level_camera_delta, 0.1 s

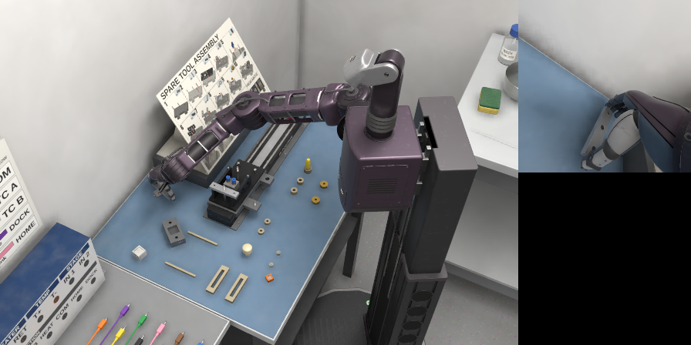R -319 1513 1257, 5 100 7, -71 -1 70, 81, tips 13 -7 103, 17 89 103, 3 88 105, -10 84 102, -24 84 88. Base. Camera 2391, -1 75 66, 100 2 0

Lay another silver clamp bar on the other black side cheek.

R499495501500500500488t500516502i500493502m500490501r500500501l500500499 B500500500
